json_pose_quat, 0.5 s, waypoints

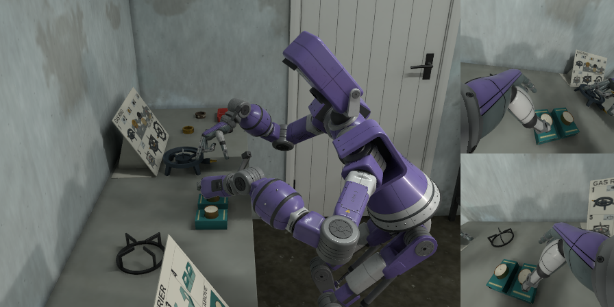R 541 -132 183, 2 67 -74, 100 -3 0, 65, tips 15 -8 124, 15 101 125, 6 44 74, -10 41 66. L 527 118 196, 0 -76 -65, -100 0 0, 52, tips 15 -1 124, 15 -92 126, 6 -43 74, -10 -41 66. Base. Camera 470 1374 946, 0 -89 -45, -100 1 -3
{"right": {"position": [0.541, -0.132, 0.183], "rotation": [0.250, -0.669, -0.651, -0.258], "gripper": 0.065, "thumb": [0.015, -0.008, 0.124], "index": [0.015, 0.101, 0.125], "middle": [0.006, 0.044, 0.074], "ring": [-0.010, 0.041, 0.066]}, "left": {"position": [0.527, 0.118, 0.196], "rotation": [0.295, 0.644, -0.641, 0.295], "gripper": 0.052, "thumb": [0.015, -0.001, 0.124], "index": [0.015, -0.092, 0.126], "middle": [0.006, -0.043, 0.074], "ring": [-0.010, -0.041, 0.066]}, "base": [0.000, 0.000, 0.000]}

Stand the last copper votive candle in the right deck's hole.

{"done": true}
